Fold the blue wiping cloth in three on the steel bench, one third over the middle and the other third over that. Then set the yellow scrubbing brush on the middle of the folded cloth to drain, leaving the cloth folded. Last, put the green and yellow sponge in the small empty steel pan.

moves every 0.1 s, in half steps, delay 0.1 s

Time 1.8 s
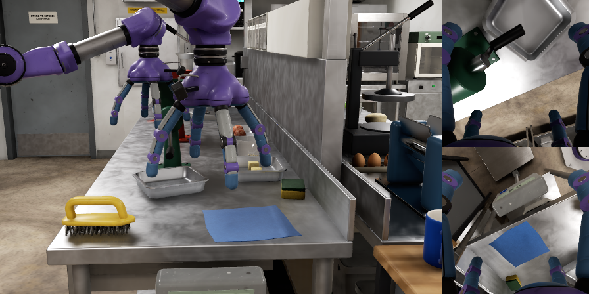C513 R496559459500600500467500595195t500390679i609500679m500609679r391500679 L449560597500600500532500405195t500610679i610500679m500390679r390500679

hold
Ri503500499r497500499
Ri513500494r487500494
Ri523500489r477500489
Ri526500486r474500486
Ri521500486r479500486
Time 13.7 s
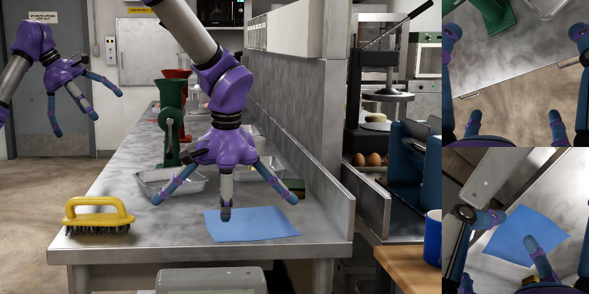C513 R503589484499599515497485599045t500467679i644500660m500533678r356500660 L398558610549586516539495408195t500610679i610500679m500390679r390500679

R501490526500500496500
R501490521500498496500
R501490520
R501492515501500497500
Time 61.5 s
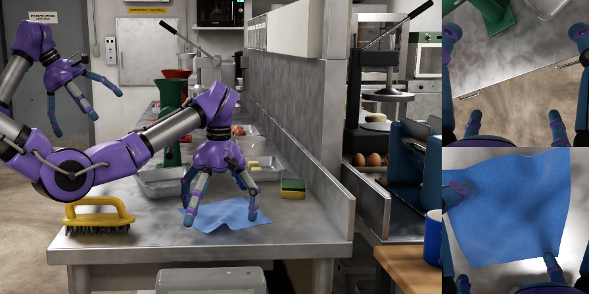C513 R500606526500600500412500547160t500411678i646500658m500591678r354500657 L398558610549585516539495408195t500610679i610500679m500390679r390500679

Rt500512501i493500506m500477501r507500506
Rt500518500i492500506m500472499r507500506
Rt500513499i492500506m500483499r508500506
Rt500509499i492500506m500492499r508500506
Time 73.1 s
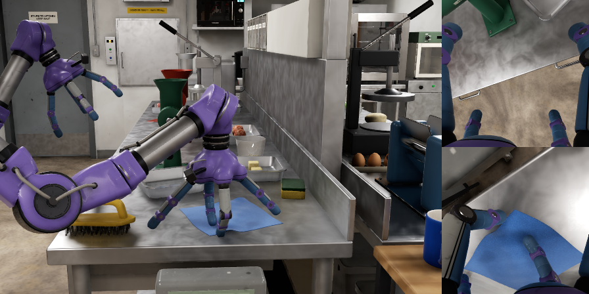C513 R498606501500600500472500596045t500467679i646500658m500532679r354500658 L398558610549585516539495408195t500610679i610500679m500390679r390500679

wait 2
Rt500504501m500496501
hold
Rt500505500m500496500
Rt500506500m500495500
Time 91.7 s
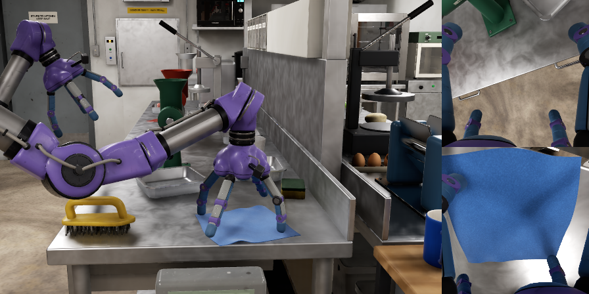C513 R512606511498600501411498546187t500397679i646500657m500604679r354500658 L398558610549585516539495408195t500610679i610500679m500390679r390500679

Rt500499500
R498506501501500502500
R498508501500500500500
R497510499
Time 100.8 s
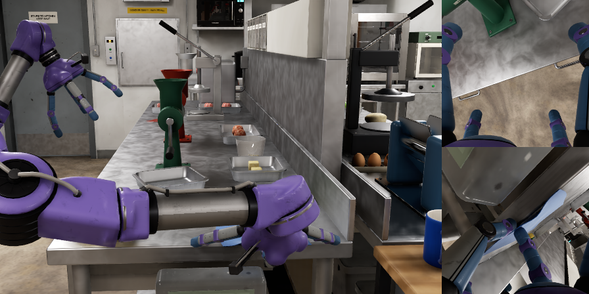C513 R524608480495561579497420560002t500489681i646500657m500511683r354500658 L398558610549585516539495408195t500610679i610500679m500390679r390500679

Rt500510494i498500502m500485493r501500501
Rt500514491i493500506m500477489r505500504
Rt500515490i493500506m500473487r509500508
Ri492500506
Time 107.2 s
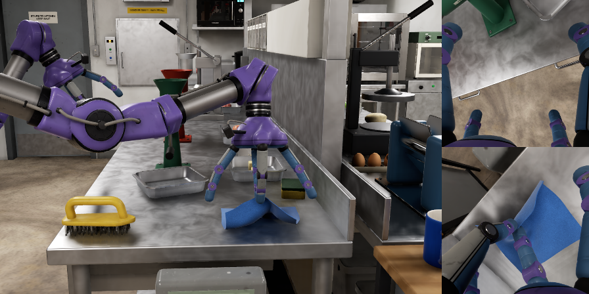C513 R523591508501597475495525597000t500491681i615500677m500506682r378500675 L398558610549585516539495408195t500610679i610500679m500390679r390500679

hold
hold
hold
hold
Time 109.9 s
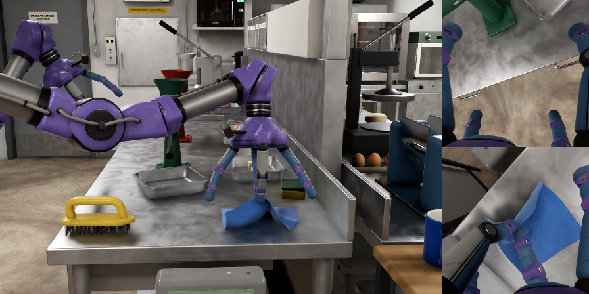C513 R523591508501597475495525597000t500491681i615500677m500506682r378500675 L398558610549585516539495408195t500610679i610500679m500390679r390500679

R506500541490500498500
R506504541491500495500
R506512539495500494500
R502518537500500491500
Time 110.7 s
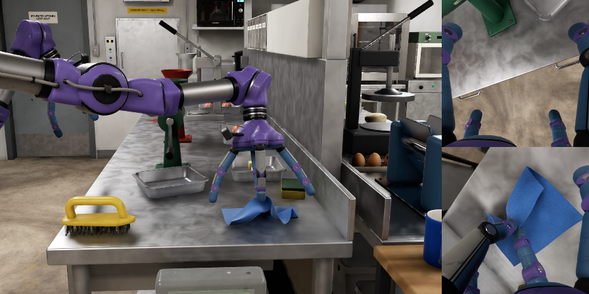C513 R525596522507595469497531595000t500491681i615500677m499506682r378500675 L398558610549586516539495408195t500610679i610500679m500390679r390500679

R501526511509500500500
R501522511508500498500
hold
R501504502
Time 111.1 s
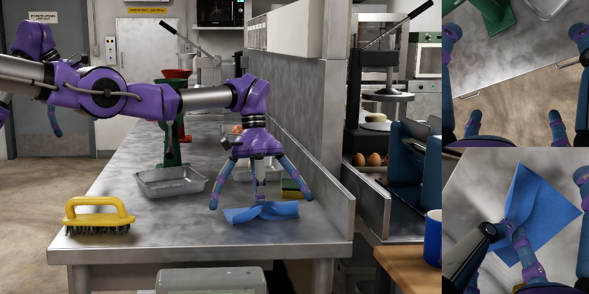C513 R525601525508596474497526597000t500491681i615500677m499506682r378500675 L398558610549585516539495408195t500610679i610500679m500390679r390500679

hold
R500502500501500502500
hold
hold
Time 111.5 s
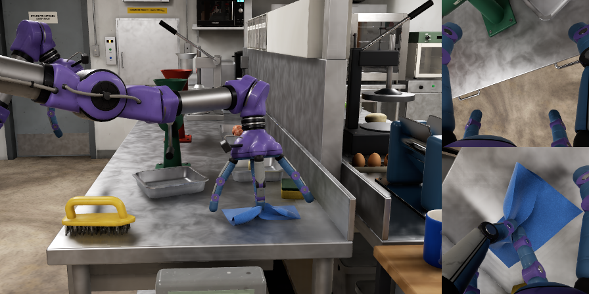C513 R525602525508597475497525597000t500491681i615500677m499506682r378500675 L398558610549585516539495408195t500610679i610500679m500390679r390500679

hold
R499496498
R501486493503500501500
R501474488504500505500
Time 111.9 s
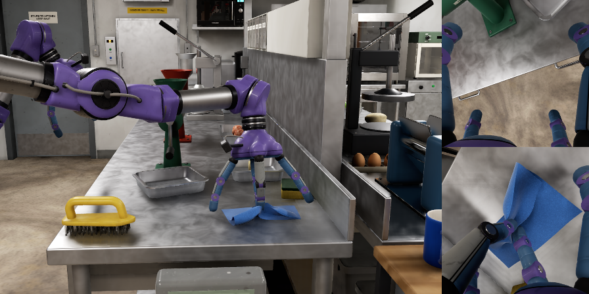C513 R525601525507597475497525597000t500491681i615500677m499506682r378500675 L398558610549585516539495408195t500610679i610500679m500390679r390500679

R504466485505500506500
R503464483505500506500
R501466479506500508500
R501470475508500507500
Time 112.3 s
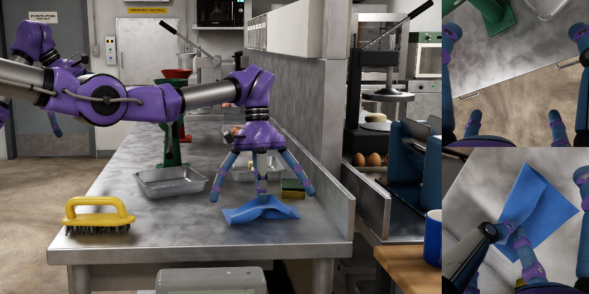C513 R525595522504598479496521598000t500491681i615500677m499506682r378500675 L398558610549585516539495408195t500610679i610500679m500390679r390500679

R503472470514500507500
R503478465520500506500
R503482461524500504500
R501486460525500501500
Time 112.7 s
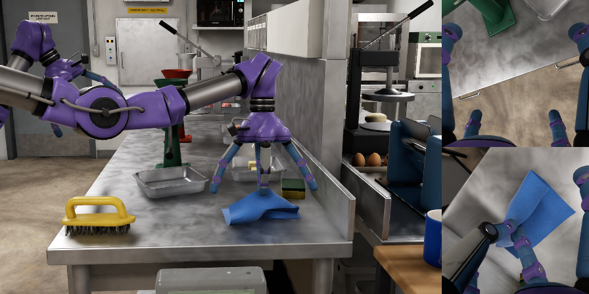C513 R526589517501599487495513599000t500491681i615500677m500506682r378500675 L398558610549585516538495408195t500610679i610500679m500390679r390500679

R502488457525500501500
R503490459526500503500
R502490463524500504500
R502490468520500504500
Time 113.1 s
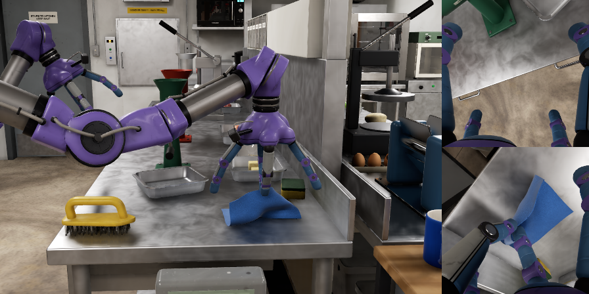C513 R526586508500600507495493600000t500491681i615500677m500506682r378500675 L398558610550585516538495408195t500610679i610500679m500390679r390500679

R502494481
R501498493505500502500
hold
hold
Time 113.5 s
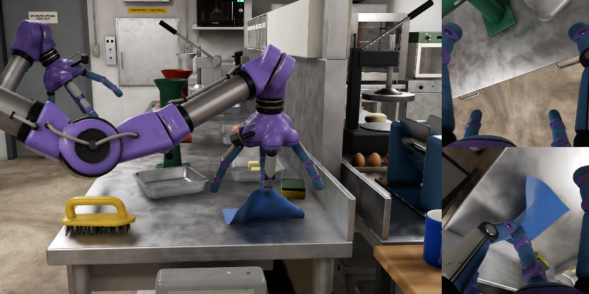C513 R526585504499599516495484599000t500491681i615500677m500506682r378500675 L398558610549585516539495408195t500610679i610500679m500390679r390500679

hold
hold
hold
hold
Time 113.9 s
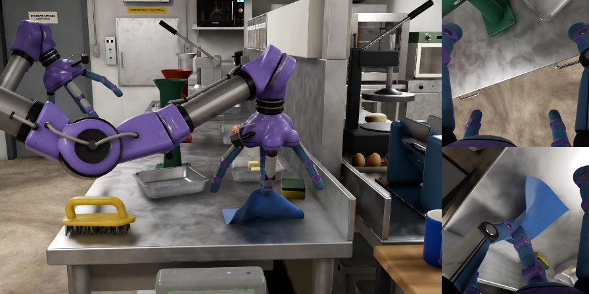C513 R526585504499599517495483598000t500491681i615500677m500507682r378500675 L398558610549585516539495408195t500610679i610500679m500390679r390500679

hold
hold
hold
hold
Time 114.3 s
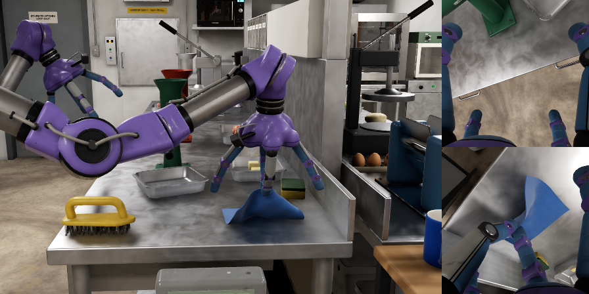C513 R526585504499599517495483598000t500491681i615500677m500507682r378500675 L398558610549585516539495408195t500610679i610500679m500390679r390500679

hold
hold
hold
hold
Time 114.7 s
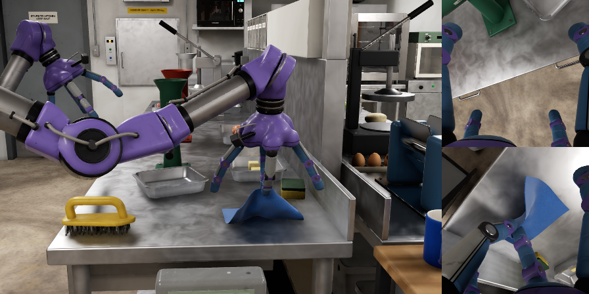C513 R526585504499599517495483598000t500491681i615500677m500507682r378500675 L398558610549585516539495408195t500610679i610500679m500390679r390500679

hold
hold
hold
hold
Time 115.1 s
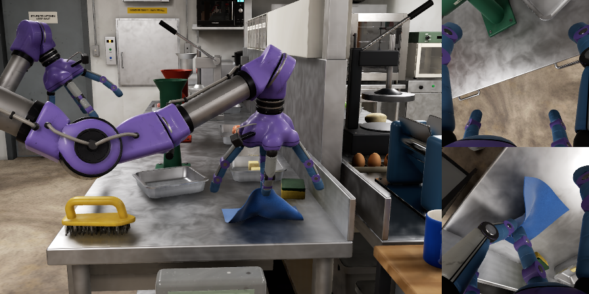C513 R526585504499599517495483598000t500491681i615500677m500507682r378500675 L398558610549585516539495408195t500610679i610500679m500390679r390500679

hold
hold
hold
hold
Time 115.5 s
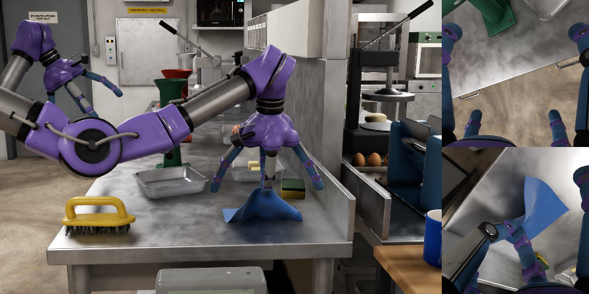C513 R526585504499599517495483598000t500491681i615500677m500507682r378500675 L398558610549585516539495408195t500610679i610500679m500390679r390500679

hold
hold
hold
hold
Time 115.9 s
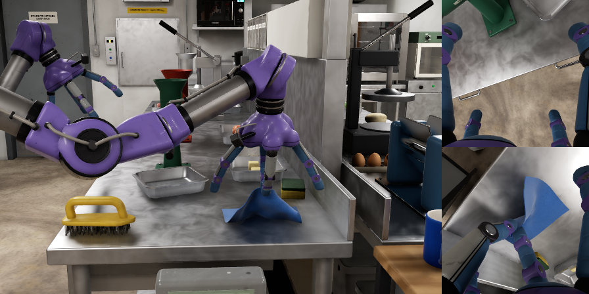C513 R526585504499599517495483598000t500491681i615500677m500507682r378500675 L398558610549585516539495408195t500610679i610500679m500390679r390500679

hold
hold
hold
hold
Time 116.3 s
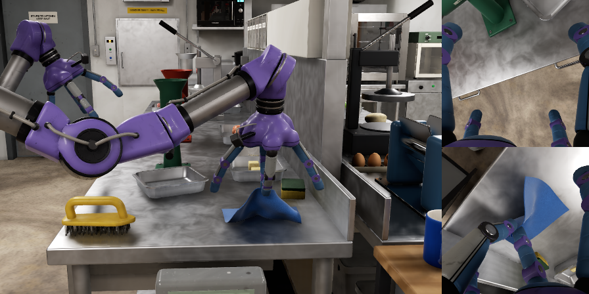C513 R526585504499599517495483598000t500491681i615500677m500507682r378500675 L398558610549585516539495408195t500610679i610500679m500390679r390500679

hold
hold
hold
hold
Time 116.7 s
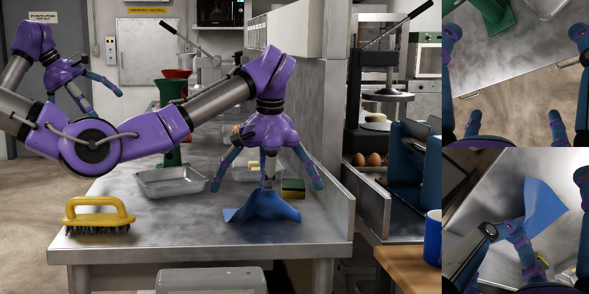C513 R526585504499599517495483598000t500491681i615500677m500507682r378500675 L398558610549585516539495408195t500610679i610500679m500390679r390500679

hold
hold
hold
hold
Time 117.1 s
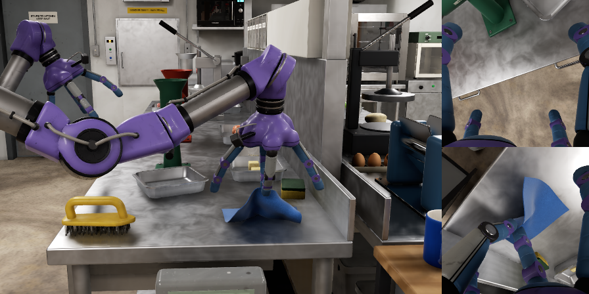C513 R526585504499599517495483598000t500491681i615500677m500507682r378500675 L398558610549585516539495408195t500610679i610500679m500390679r390500679

hold
hold
hold
hold
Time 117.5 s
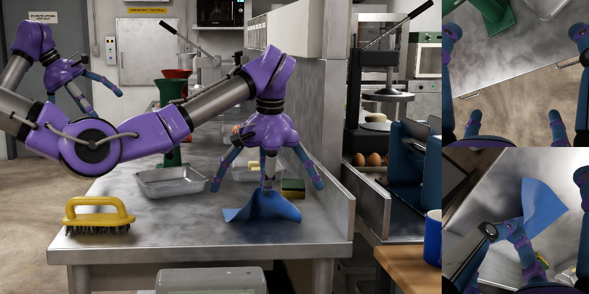C513 R526585504499599517495483598000t500491681i615500677m500507682r378500675 L398558610549585516539495408195t500610679i610500679m500390679r390500679

hold
hold
hold
hold
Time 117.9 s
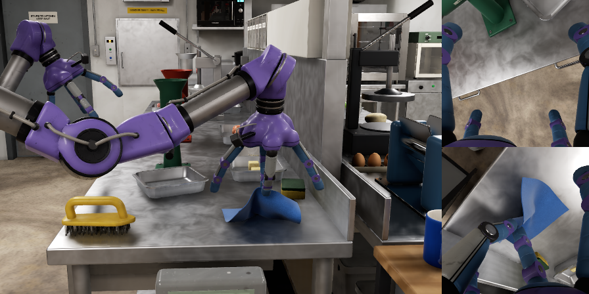C513 R526585504499599517495483598000t500491681i615500677m500507682r378500675 L398558610549585516539495408195t500610679i610500679m500390679r390500679

hold
R500508487506500499500
R501514471513500500500
R501518460519500502500
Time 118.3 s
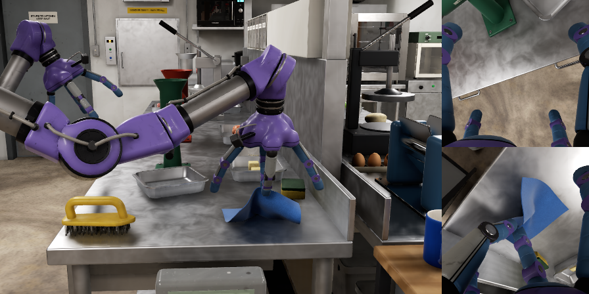C513 R526585504499598518495482598000t500491681i615500677m500507682r378500675 L398558610549585516539495408195t500610679i610500679m500390679r390500679

R502518462521500501500
R502520462519500502500
R502520462519500502500
R501522464521500501500
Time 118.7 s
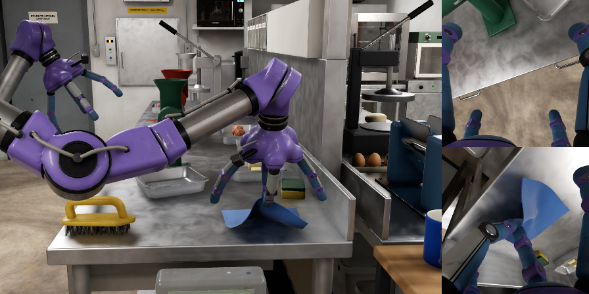C513 R526589496498595531495469595000t500491681i615500677m500506682r378500675 L398558610549585516538495408195t500610679i610500679m500390679r390500679

R502524466523500502500
R501526469525500501500
R501526469525502501500
R501528469523502502500
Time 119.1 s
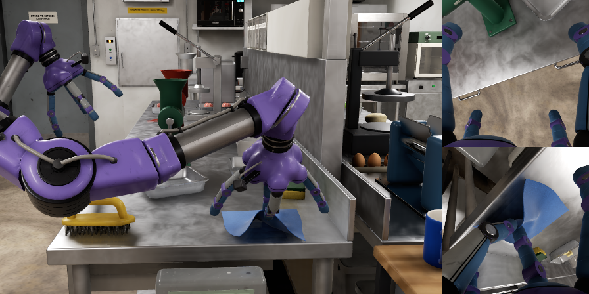C513 R526593490497590543495456590000t500490681i615500677m500506682r378500675 L398558610550585516538495408195t500610679i610500679m500390679r390500679

R501528471522500500500
R500526473522500500500
R500522476521500501500
R500512487
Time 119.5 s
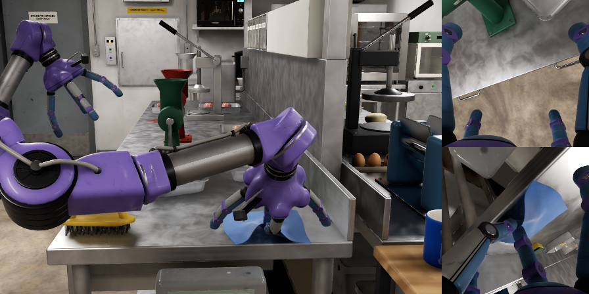C513 R526599484497580559496441580000t500490682i615500677m500506682r378500675 L398558610550585516538495408195t500610679i610500679m500390679r390500679

R500504496
hold
hold
hold
hold
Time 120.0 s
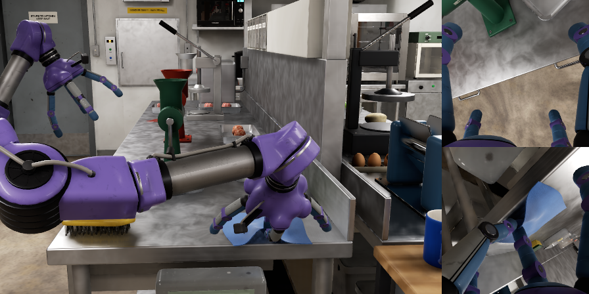C513 R526601482496577563496437577000t500490682i615500677m500506682r378500675 L398558610549585516539495408195t500610679i610500679m500390679r390500679

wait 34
R500494509487500500500
R501486520472500498500
R500480527465500497500
R500482527463500498500
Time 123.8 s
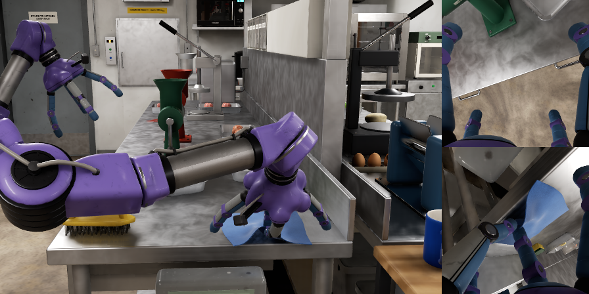C513 R526600483496581558496442581000t500490681i615500677m500506682r378500675 L398558610549586516539495408195t500610679i610500679m500390679r390500679

R500482529462500498500
R499482531462500498500
R498484534462500498500
R499488536460500499500
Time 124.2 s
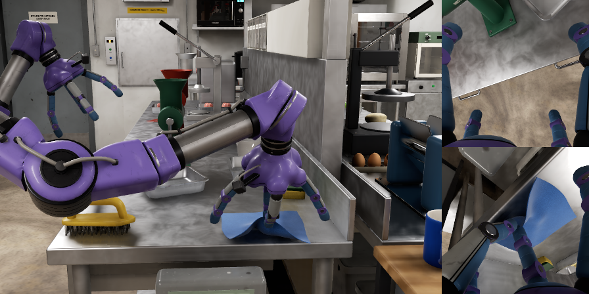C513 R526596488498595532495468595000t500491681i615500677m500507682r378500675 L398558610549586516539495408195t500610679i610500679m500390679r390500679

R500488538459500497500
R498486538461500497500
R498488537461500497500
R498492538461500497500
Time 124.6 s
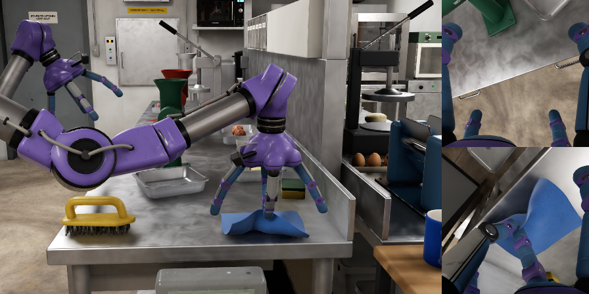C513 R526594495499600505495495600000t500491681i615500677m500507682r378500675 L398558610549586516539495408195t500610679i610500679m500390679r390500679

R497496541463500496500
R497502544466500494500
R497508544469500495500
R497512544471500494500
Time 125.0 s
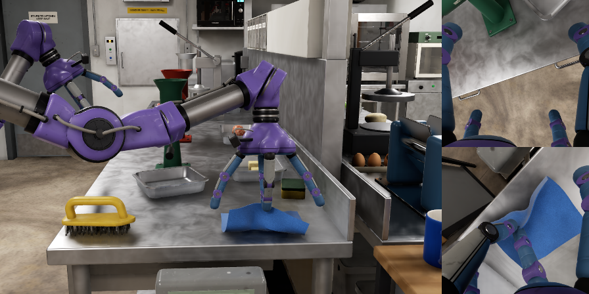C513 R526593502501598479495521598000t500491681i615500677m499507683r378500675 L398558610549586516539495408195t500610679i610500679m500390679r390500679

R497512539475500494500
R497512535478500495500
R500506522484498494500
R500502513494498496500
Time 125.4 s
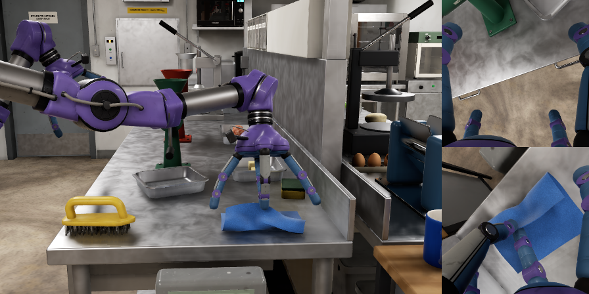C513 R526596509503592461497539592000t500492681i615500677m499508683r378500675 L398558610549586516539495408195t500610679i610500679m500390679r390500679

hold
hold
hold
hold
